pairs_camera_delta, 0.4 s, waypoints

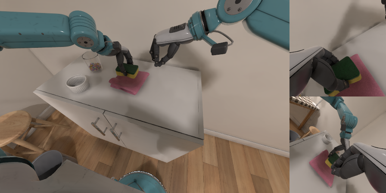R 47 -124 361, -21 47 85, -93 -36 -3, 0, tips 14 40 124, 22 49 125, 4 49 125. L -80 -133 472, 24 65 72, -27 76 -59, 46, tips 15 -13 125, 21 -75 126, 4 -74 126. Camera 369, 0 -61 -79

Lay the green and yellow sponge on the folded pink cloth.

R: position x=+0 y=+0 z=-1 thumb thumb_x=+0 thumb_y=+3 thumb_z=-1 index index_x=+0 index_y=+2 index_z=+0 middle middle_x=+1 middle_y=+0 middle_z=+0 | L: position x=+7 y=+23 z=+23 rotation rx=-0.1 ry=+0.2 rz=+0.0 grip=-15 thumb thumb_x=+1 thumb_y=-6 thumb_z=-1 index index_x=+0 index_y=+3 index_z=+0 middle middle_x=+0 middle_y=+3 middle_z=-1
